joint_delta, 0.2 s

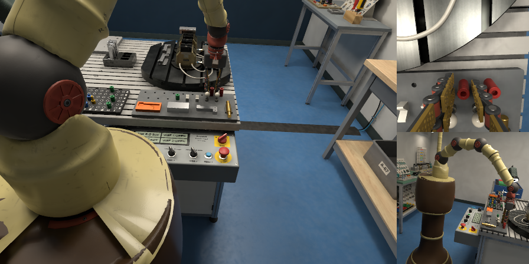R joints 36 50 26 59 0 44 -24, 618 -425 947, 0 0 -100, -22 -98 0, 28. Torso joints 410. Base. Camera -250 -154 1505, 72 -18 -67, -21 -98 4

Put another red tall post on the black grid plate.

R500499501501500499500472 B500500500
